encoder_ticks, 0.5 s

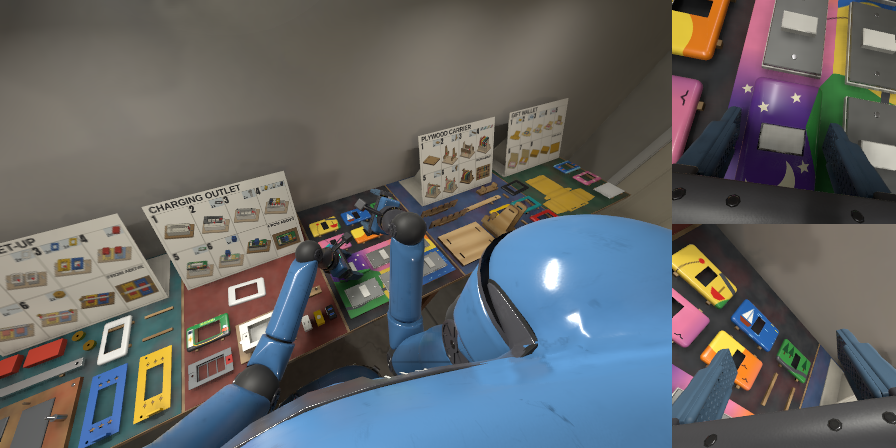R joints 20 0 144 9 -88 108, 501 -332 220, 83 -13 -55, 43 -48 76, 94. L joints -42 20 88 29 -80 134, 433 -244 34, 0 -65 -76, -100 0 0, 77. Torso joints 607. Base. Camera 100 -32 728, 59 -26 -77, -41 -91 0
2277,2047,3688,2153,1049,3274,94,1572,2277,3045,2380,1142,3573,77,607,0,0,2048

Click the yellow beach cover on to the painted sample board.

2260,2047,3665,2141,1069,3280,86,1575,2280,3073,2379,1115,3585,86,607,0,0,2048
